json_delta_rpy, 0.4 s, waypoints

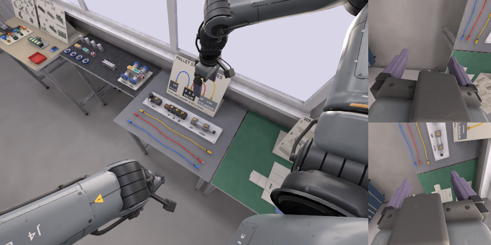R 408 -444 529, 0 0 -100, 0 -100 0, 94. L 320 -20 435, 0 0 -100, 0 -100 0, 94. Base. Head -51 62. Camera 200 -51 1027, 30 -37 -88, -78 -62 0

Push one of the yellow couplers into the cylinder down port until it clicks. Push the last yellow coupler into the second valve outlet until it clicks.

{"right": {"position": {"x": 0.3, "y": 0.0, "z": 0.3}}, "left": {"position": {"x": 0.4, "y": -0.3, "z": 0.4}}, "base": {"forward": 56.3, "left": 35.5, "turn_left": -9.3}}
